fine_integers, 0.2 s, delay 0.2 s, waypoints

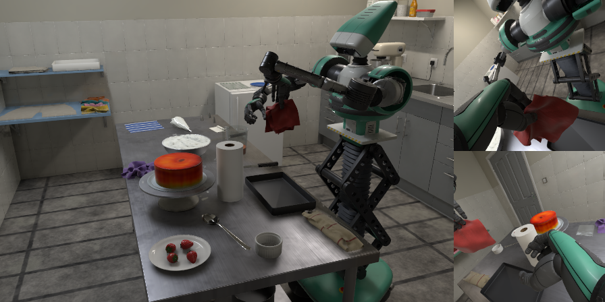R 438 -116 1122, -5 88 -48, 99 12 12, 36, tips 15 21 124, 21 72 126, 4 73 125, -12 73 122, -28 75 109. L 440 116 1234, -9 -15 -99, 75 64 -16, 0, tips 15 -37 125, 20 -51 126, 4 -50 127, -13 -47 122, -28 -49 109. Base. Camera 1142 1490 1594, -30 -89 -34, -95 33 -1
43794,-11633,112249,-14213,-17201,-9727,3591,1495,2149,12432,2116,7227,12555,378,7253,12542,-1247,7253,12156,-2756,7462,10900,44043,11640,123441,-12940,-28304,2637,0,1497,-3658,12503,1952,-5143,12570,361,-5016,12717,-1258,-4704,12198,-2788,-4904,10917,0,0,0

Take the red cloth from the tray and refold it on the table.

44152,-9049,112765,-13642,-14675,-10771,3608,1507,2130,12433,2113,7232,12553,381,7260,12539,-1244,7259,12153,-2751,7480,10900,43369,11514,123628,-16213,-26392,1658,92,1734,-5755,11729,1947,-3965,12089,452,-4201,12304,-1252,-4674,12184,-2780,-4901,10918,1,-41,0
